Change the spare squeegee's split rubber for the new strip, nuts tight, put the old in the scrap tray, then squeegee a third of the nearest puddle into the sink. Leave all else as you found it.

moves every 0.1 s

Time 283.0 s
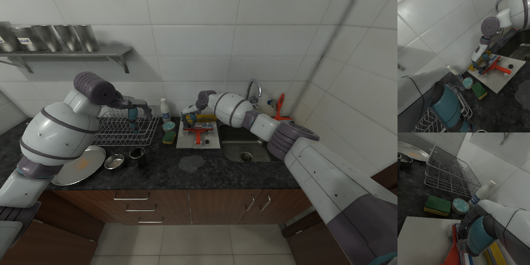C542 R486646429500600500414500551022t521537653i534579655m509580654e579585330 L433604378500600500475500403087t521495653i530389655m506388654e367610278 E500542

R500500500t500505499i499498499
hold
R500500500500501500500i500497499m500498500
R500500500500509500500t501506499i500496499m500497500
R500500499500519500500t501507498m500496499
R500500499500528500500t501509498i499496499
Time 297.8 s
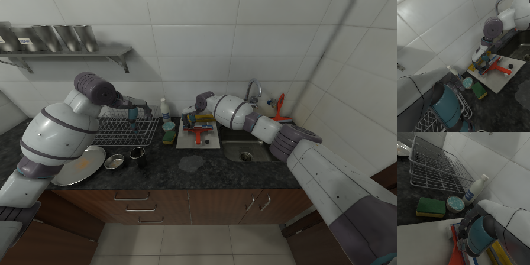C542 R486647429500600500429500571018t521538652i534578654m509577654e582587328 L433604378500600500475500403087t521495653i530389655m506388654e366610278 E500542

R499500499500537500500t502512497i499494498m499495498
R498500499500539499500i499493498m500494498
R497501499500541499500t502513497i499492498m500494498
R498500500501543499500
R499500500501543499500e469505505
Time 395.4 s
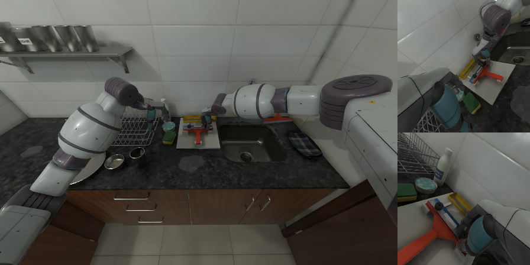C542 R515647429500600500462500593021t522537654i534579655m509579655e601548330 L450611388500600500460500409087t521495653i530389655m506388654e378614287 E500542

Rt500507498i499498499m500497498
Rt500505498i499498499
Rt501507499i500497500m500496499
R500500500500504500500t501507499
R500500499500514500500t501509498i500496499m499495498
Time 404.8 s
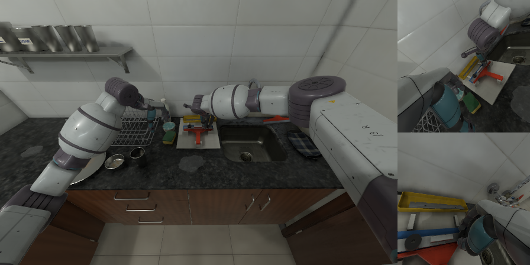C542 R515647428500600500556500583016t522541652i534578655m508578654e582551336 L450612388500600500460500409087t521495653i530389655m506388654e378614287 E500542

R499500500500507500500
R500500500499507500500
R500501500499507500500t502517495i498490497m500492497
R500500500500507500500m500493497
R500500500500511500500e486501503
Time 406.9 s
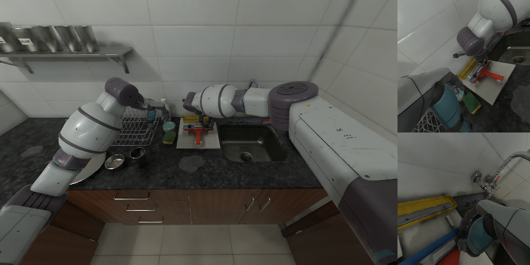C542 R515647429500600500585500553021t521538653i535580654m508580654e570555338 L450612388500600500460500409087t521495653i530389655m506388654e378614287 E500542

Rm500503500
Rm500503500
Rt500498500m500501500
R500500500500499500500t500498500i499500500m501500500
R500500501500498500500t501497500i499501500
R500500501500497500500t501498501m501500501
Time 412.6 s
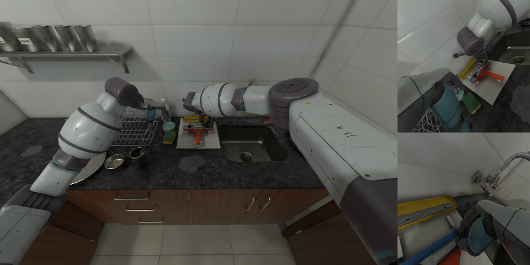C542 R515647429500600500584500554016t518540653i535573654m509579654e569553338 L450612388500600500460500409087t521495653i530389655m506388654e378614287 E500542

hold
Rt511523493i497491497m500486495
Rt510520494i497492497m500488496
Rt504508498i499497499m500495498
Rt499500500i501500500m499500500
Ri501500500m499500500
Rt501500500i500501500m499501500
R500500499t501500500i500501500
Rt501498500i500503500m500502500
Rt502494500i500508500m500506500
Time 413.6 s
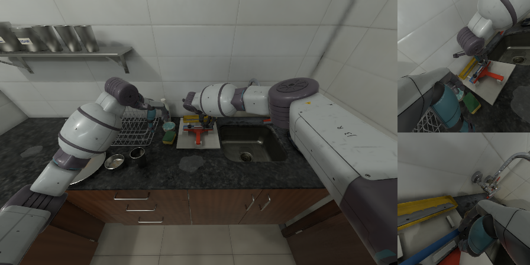C542 R515647429500600500584500554022t517537653i535577655m508582655e569553338 L450612388500600500460500409087t521495653i530389655m506388654e378614287 E500542

Rt504490500i500513499m501509499
Rt503493500i499511500m501506499
Rt502496500i499505500m501502500
Rt501499500m500498500
hold
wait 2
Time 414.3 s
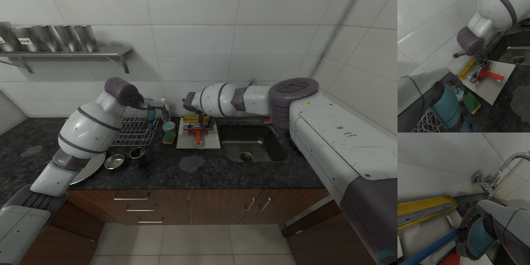C542 R515647429500600500584500554038t521529653i534587654m509587654e569553338 L450611388500600500460500409087t521495653i530389655m506388654e378614287 E500542

R500497500
R500493500
R500482500500501500500
R500472500500500500500
R503467496500495500500e516477498
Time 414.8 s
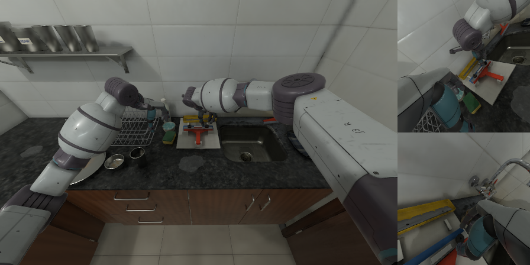C542 R515638429500600501584500554038t521529653i534587654m509587654e571550338 L450611388500600500460500409087t521495653i530389655m506388654e378614287 E500542

R508470491499488500500e528474495
R513473487499483500500e538474492
R516475485499482500500e542477490 Lt500499500m500501500
R516476483500482500500e543478488 L506504502501504501500i500501500
R514475483500482501500e542479486 L513507506502508502500t500498500
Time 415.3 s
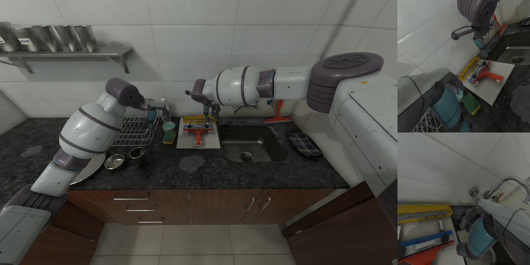C542 R520626422501600501567499574038t521529653i534587654m509587654e588537334 L450612388499600500458500409086t521495653i530389655m506389655e378614287 E500542

R514474484499481501500 L520511509503512502500i500499500
R516475485499481501500 L524514510504515503500t501495500i500502500m500501500
R517475486499482500500 L527516510505517503500t500499500i499500500
R516473487499482500500e536482480 L528516511505517503500t500496500i500504500m500504500
R516472487499482501500 L528516511505517503500t500496500i500504500m500505500
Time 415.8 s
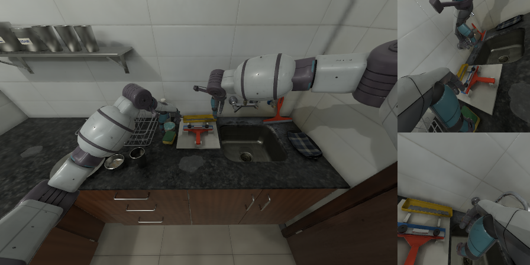C542 R529611414501600500537499593038t521529653i534587654m509587654e608528325 L464620394495599509434503425080t521491653i530391655m506392655e384615291 E500542

R516474487499482501500 L527517511505517503500t500495500m500505500
R516475487499482501500 L528517510505517502500t500496500i500504500m500505500
R514475487500481500500 L529517511505517502500t500496500i500504500m500505500
R514474486500481501500e530489476 L528517512505517503500t500496500i500504500m500505500
R513474486499482501500 L528516513505517503500t500496500i500505500m500505500
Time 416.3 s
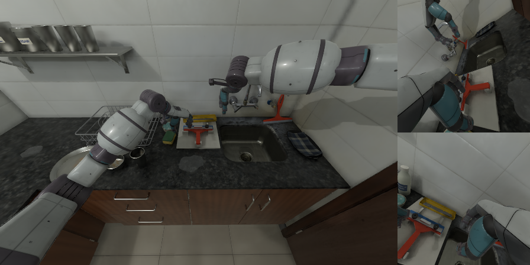C542 R536598407500600501504499600038t521529653i534587654m509587654e625522313 L478628400494598519414504449066t521484653i530398655m506399655e392616297 E500542

R514473485499482501500 L527516512505517503500t500496500i500505500m500504500
R514474485499482500500 L526517511505517502500i500505500m500504500
R515474484499482500500 L525517511505517503500t500497500i500505500m500503500
R515474484499482501500 L525518511505517503500t500497500i500502500
R513478487499484501500e521497478 L526518511504517503500t500501500
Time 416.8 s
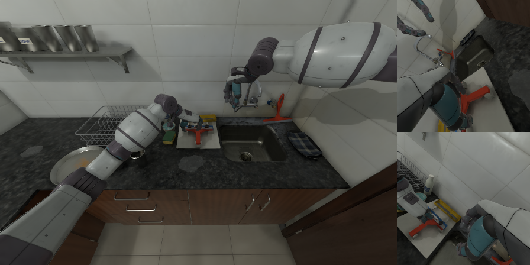C542 R543585399500600500473500596038t521529653i534587654m509587654e638520301 L491637407496596529403502478056t521480653i530404655m506404655e401616303 E500542

R511483490499487501500e513497485 L527517511504516503500t500498500i500503500m500504500
R506490495 L524513510504514502500t500501500i500501500m500501500
R503496499500497500500 L517511507504511501500t500495500i500504500m500501500
L509507503502507501500t500498500m500502500
R499500500500500500500 L503503501t500499500i500501500m500501500
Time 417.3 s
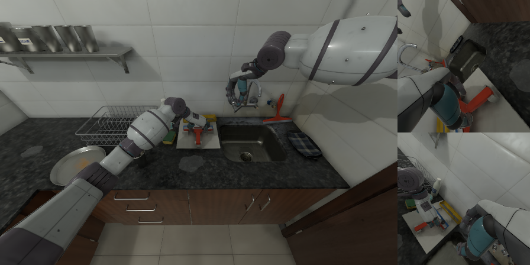C542 R546582397500600500464500593038t521529653i534587654m509587654e642520297 L501643411499594534400500497050t522478653i530408655m506407655e410615308 E500542

Lt500495499i500504499m500503499
Lt500498500i500501500m500501500
Lt500496500i500503500m500502500
Lt500501500i500499500m500500501
L500503500t500501500i500499500
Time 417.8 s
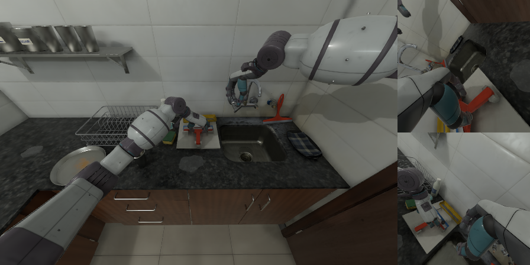C542 R546582397500600500464500593038t521529653i534587654m509587654e642519297 L501643411499594534400500497046t522475653i530410654m506409655e410615309 E500542

L499508500m500499500
L499515501500501500500
L498519501
L498520501
L499515500
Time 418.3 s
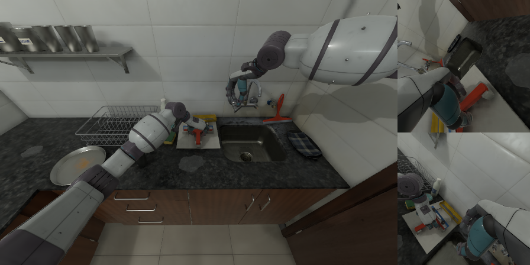C542 R546582397500600500464500593038t521529653i534587654m509587654e642519297 L500651411499594534400500498048t522476653i530409655m506408655e410617307 E500542

L500510499
L500506499
L500504499
hold
Lt500499500i500501500m500501500
Lt500496500i500504500m500505500
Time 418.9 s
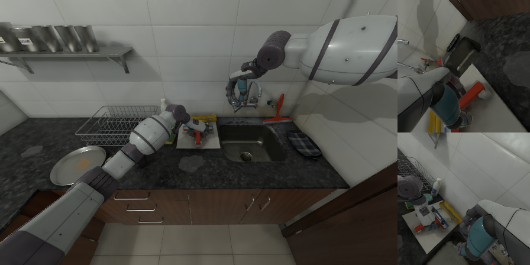C542 R546582397500600500464500593038t521529653i534587654m509587654e642519297 L500653411499594534400500498048t522476653i530409655m506408655e411619306 E500542

Li500505500
Lt500496500i500505500m500505500
Lt500497500i500505500m500505500
Lt500497500i500505500m500505500
Lt500497500i500505500m500505500
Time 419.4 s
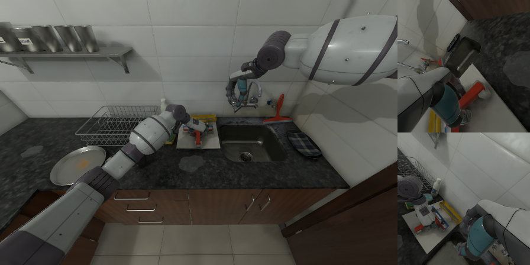C542 R546582397500600500464500593038t521529653i534587654m509587654e642519297 L500653411499594534400500498035t522470653i530416655m506416655e411619306 E500542

Lt500497500i500505500m500505500
Lt499497500i500505500m500505500
Lt499496500i501500500m500501500
Li500499500
Lt500496501
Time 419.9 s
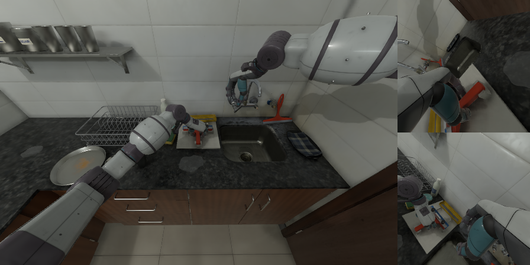C542 R546582397500600500464500593038t521529653i534587654m509587654e642519297 L500653411499594534400500498026t521466653i530419655m506420655e411619306 E500542

Lt500496501
Lt500495500
Lt500493500
Lt500495498i500503499m500502499
Lt502480493i500514496m500507497
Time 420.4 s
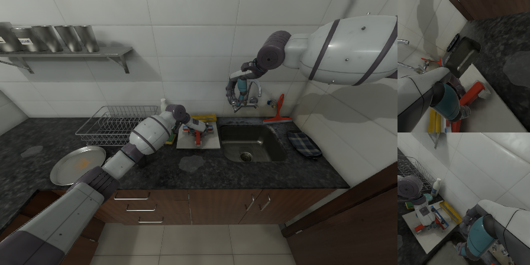C542 R546582397500600500464500593038t521529653i534587654m509587654e642519297 L500653411499594534400500498022t521461654i530418655m506419655e411618306 E500542

Lt504466486i500524492m500513495
Lt506458481i499529489m500516494
Lt505459481i499528489
L500500500501500500500
hold
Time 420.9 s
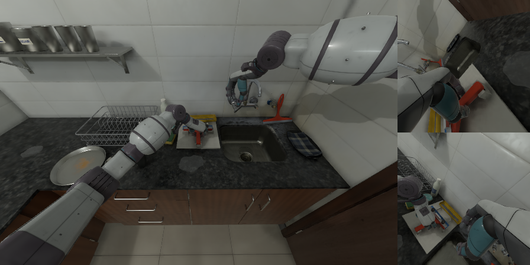C542 R546582397500600500464500593038t521529653i534587654m509587654e642519297 L500653411500594534400500499018t520459653i529421654m506421654e410619306 E500542

L500500501500500500500
hold
hold
L500497500
L500495500
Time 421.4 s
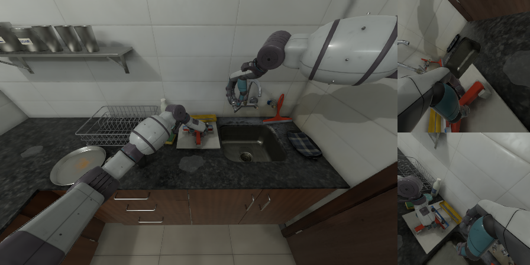C542 R546582397500600500464500593038t521529653i534587654m509587654e642519297 L500653411500594534400500499018t521459653i529421654m506421654e411619306 E500542

L500493500
L500490500
L500481500
L500472500
L499468498
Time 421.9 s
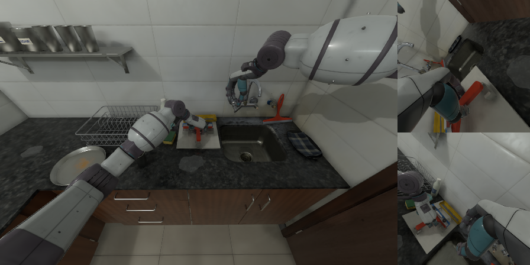C542 R546581397500600500464500593038t521529653i534587654m509587654e642519297 L500646411500594534400500499018t521459653i529420654m506421655e410616308 E500542

L498469495500499499500
L496475493497496496500
L494482492493492492500
L493489490491489489500
L493491487490488488500
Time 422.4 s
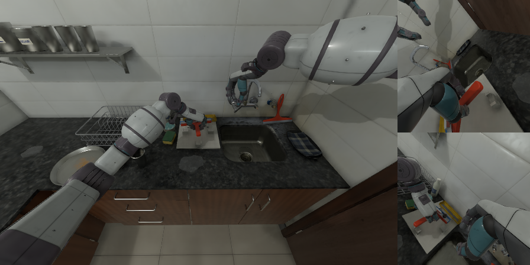C542 R546582397500600500464500593038t521529653i534587654m509587654e642520297 L498634407506596527401509489018t521459653i529420654m506421655e406615307 E500542

L493492485490488489500
L493492484490488489500
L492494485490488488500
L492495485490488488500
L492495485490488488500
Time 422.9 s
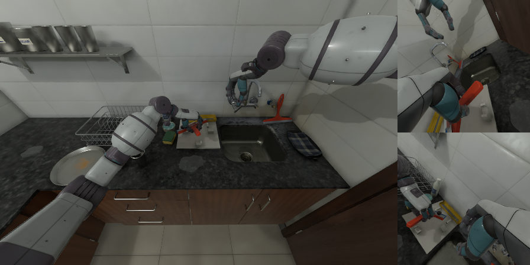C542 R546582397500600500464500593038t521529653i534587654m509587654e642520297 L495631399522597511410525465018t521459653i529420654m505421655e401622298 E500542

L491496485490488489500
L490496484490488489500
L491495484490488489500
L492494483490488488500
L492494483490488488500
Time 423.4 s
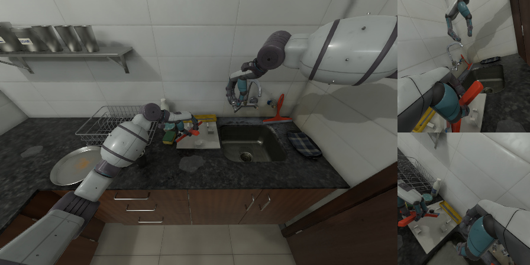C542 R546582397500600500464500593038t521529653i534587654m509587654e642519297 L492628390540592501426533441018t521459653i529420654m505421655e396629287 E500542

L492495483490488489500
L492495483490488489500
L492496482490489488500
L491496482490489488500
L490495483490488489500
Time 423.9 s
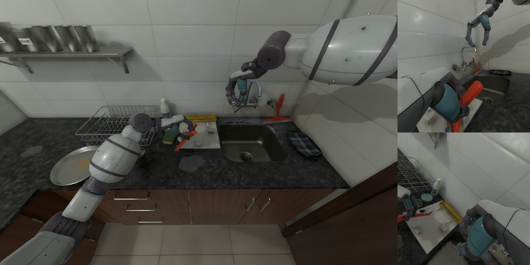C542 R546582397500600500464500593038t521529653i534587654m509587654e642520297 L488626381559581495447534422018t521459653i529420654m505421655e393637273 E500542

L490495484490488489500
L491496484490488489500
L492497484490488488500
L492497484490488488500
L492496484490488489500
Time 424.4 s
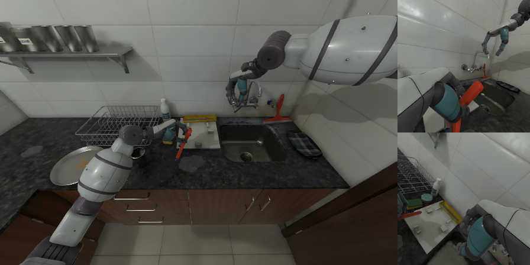C542 R546582397500600500464500593038t521529653i534587654m509587654e642519297 L484623373575566496472526408018t521459653i529420654m505421655e391644258 E500542

L493495483490488489500
L494496482490488489500
L493497482490488488500
L491497484490488488500
L490500485490489489500t506461482m501515493
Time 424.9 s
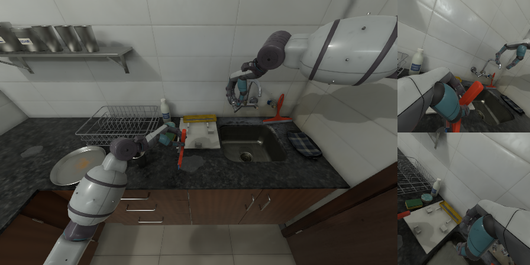C542 R546582397500600500464500593038t521529653i534587654m509587654e642520297 L481620365587549504498512401018t521459653i529420654m505421655e395650242 E500542

L491503486490489490500
L490507488493492492500
L488511490496496495500
L485515493
L483519497
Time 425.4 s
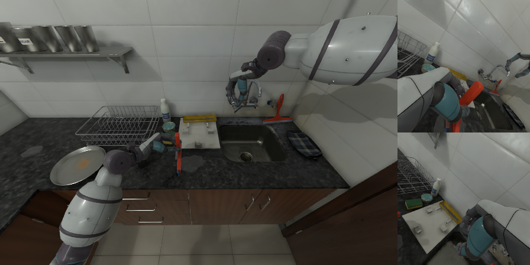C542 R546582397500600500464500593038t521529653i534587654m509587654e642519297 L475624359592539509510501400018t521459653i529420654m506421654e397654228 E500542

L482522500
L481522501
L484520500
L488514500
L494508500
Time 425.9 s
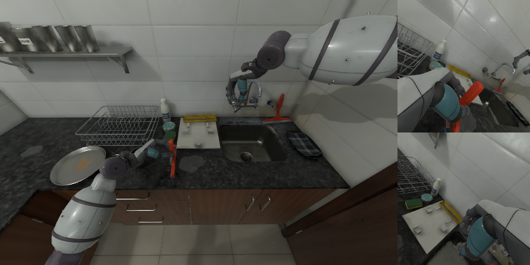C542 R546582397500600500464500593038t521529653i534587654m509587654e642519297 L467634359592539509510501400018t521459653i529420654m506421654e393652223 E500542

hold
L500500500
hold
hold
L500501499500499501500
L501502499
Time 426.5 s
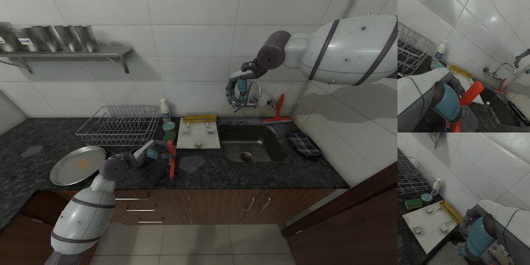C542 R546582397500600500464500593038t521529653i534587654m509587654e642519297 L466636359591540510510501401018t521459653i529420654m506421654e393652222 E500542

L502505499501499501500
L502506500
L502507500501500501500
L501507500501500501500e505504497
L501506499501499502500e506504496
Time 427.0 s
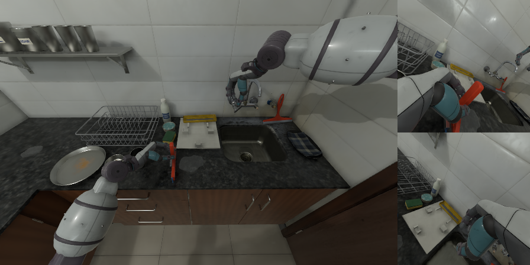C542 R546581397500600500464500593038t521529653i534587654m509587654e642519297 L467639359591541511511503401018t521459653i529420654m506421654e394653221 E500542

L501505499501499501500
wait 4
L500501500
hold
hold
hold
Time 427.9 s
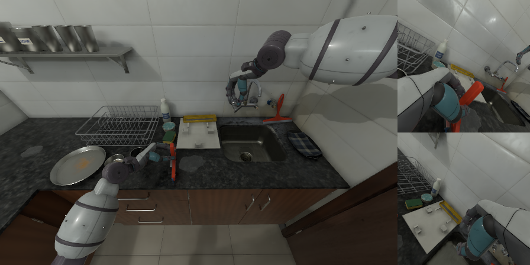C542 R546581397500600500464500593038t521529653i534587654m509587654e642519297 L467640359590541512512504401018t521459653i529421654m506421654e396653220 E500542

L500500500
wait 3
L506500500
L518500501
L531500502
L541500502
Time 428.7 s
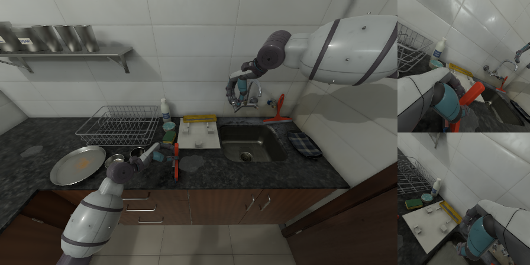C542 R546581397500600500464500593038t521529653i534587654m509587654e642519297 L474640359590542512512504401018t521459653i529421654m506422654e400655221 E500542

L549500502
L554500503
L556500503
L557500503
L556501503500500500500
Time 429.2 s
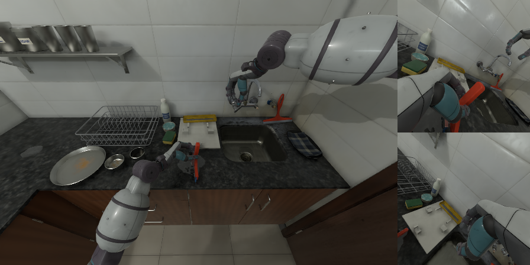C542 R546581397500600500464500593038t521529653i534587654m509587654e642519297 L500640361590542512511504401018t521459653i529421654m506422654e418662227 E500542

L556501503
L556500503
L557501502
L556501503
L556501503
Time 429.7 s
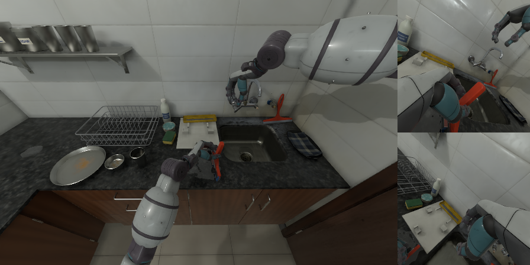C542 R546581397500600500464500593038t521529653i534587654m509587654e642519297 L528640362590543512511504401018t521459653i529421654m506422653e442665232 E500542

L556501504500496499500
L557501505500488499500t504461483
L558501507500482499500
L558500510500479500500
L556501514500479500500
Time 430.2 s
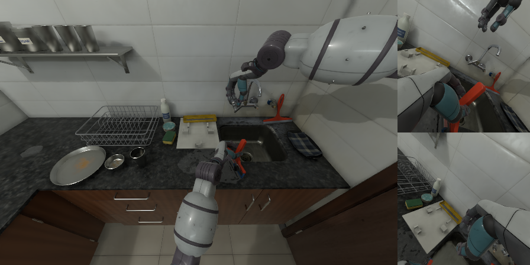C542 R546581397500600500464500593038t521529653i534587654m509587654e642519297 L557640367586542530531504405018t521459653i529421654m506422653e484661224 E500542

L554502519500479500500
L552502523500479500500
L549501528501479500500
L547501531501479500500
L546501534501479500500
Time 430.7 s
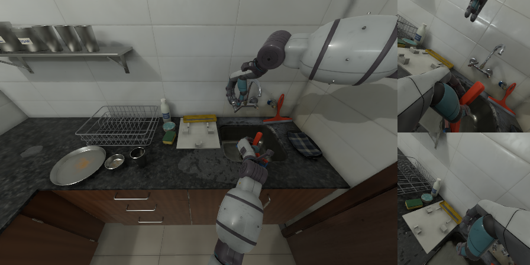C542 R546581397500600500464500593038t521529653i534587654m509587654e642519297 L583640380570542558562503422018t521459653i529420654m506422653e504652233 E500542

L544501537501479500500
L541509536499480500500
L528502533500484501500
L511495521500491501500
L501491507
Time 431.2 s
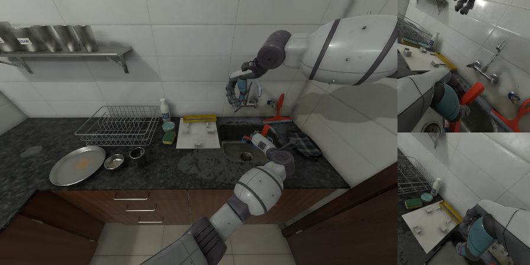C543 R546582397500600500464500593038t521529653i534587654m509587654e642519296 L598641397549541577583505444018t521459653i529421654m506422654e505638271 E500542

hold
hold
Le492499510
L500501501
hold
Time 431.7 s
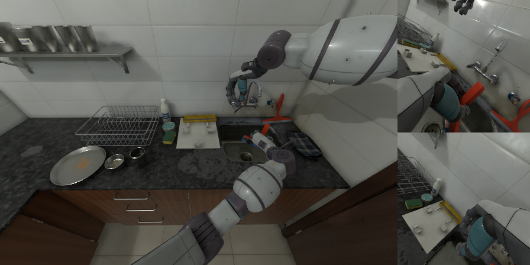C542 R546581397500600500464500593038t521529653i534587654m509587654e642519297 L598640397549542576583504444018t521459653i529421654m506422654e503638274 E500542

L500497500
L501488499e495497509
L501481498e491494517
L499477499e489492521
L494478497500502500500e480496521
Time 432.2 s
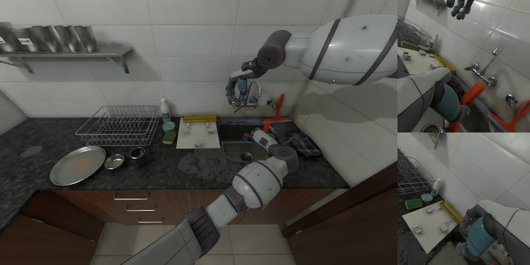C542 R546581397500600500464500593038t521529653i534587654m509587654e642519297 L598634397549542576583504444018t521459653i529421654m506422654e500636279 E500542

L483480491500507499500e457506523
L472486483500513499500e433512525
L463491478500516499500e415510529
L459493476501518499500e408502529
L458495476500519498500e410501519
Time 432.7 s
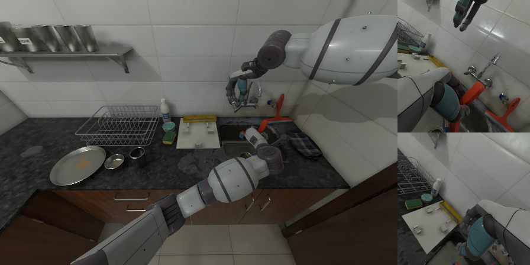C542 R546581397500600500464500593038t521529653i534587654m509587654e642519297 L585627387564540565570504429018t521459653i529421654m506422654e468639292 E500542

L458495476500520498500e415502507
L458495475500520498500e418501499
L457495474500520498500e418496497
L456494474500520498500e418488496
L454495474501520498500e418482494
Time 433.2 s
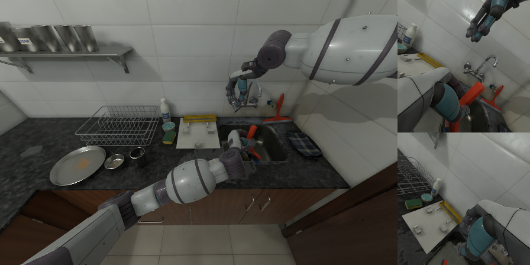C542 R546581397500600500464500593038t521529653i534587654m509587654e642519297 L565625374583538540543502410018t520459653i529421654m506422654e427638293 E500542

L451495477501519498500e418476492
L448497480500516499500e422473490
L446498486500511499500e430473486
L445500491500507499500e437475482
L444501494500505499500e442474478
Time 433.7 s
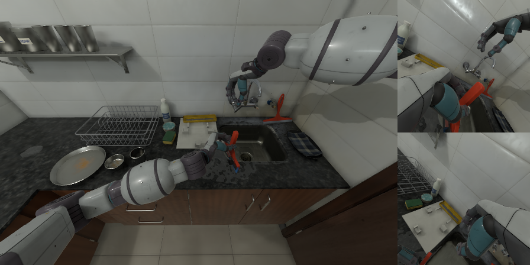C542 R546581397500600500464500593038t521529653i534587654m509587654e642519297 L540624364591536521522503402018t520459653i529421654m506422654e391626286 E500542

L443501495500504500500e444472476
L443500497500504500500e447469475
L443502497500504500500e449468474
L443502496500503500500e452466472
L443502495500503500500e455465470
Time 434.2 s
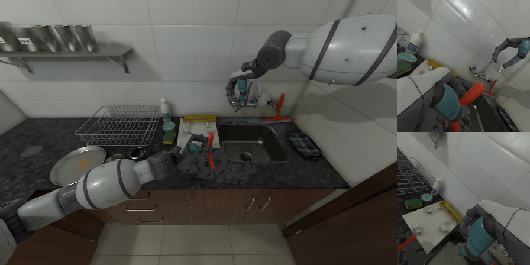C542 R546582397500600500464500593038t521529653i534587654m509587654e642519297 L511625361592536516516503401018t520459653i529421654m506422654e364611273 E500542

L444501496500504500500e459464471
L445502497499504500500i500528488m501514494e463463472
L444502498500503500500e466462472
L446502498500503500500
L454509498
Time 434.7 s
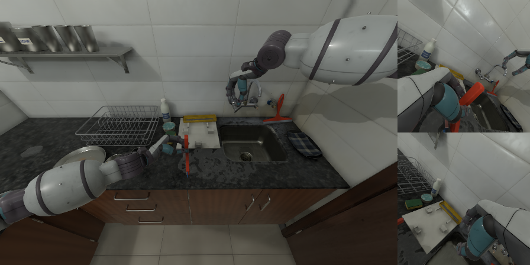C542 R546581397500600500464500593038t521529653i534587654m509587654e642519297 L483626359593536511510503401018t520459653i527421654m506422654e346593258 E500542

L465513499
L474518498500501500500
L479518499
L483516499
L487511499
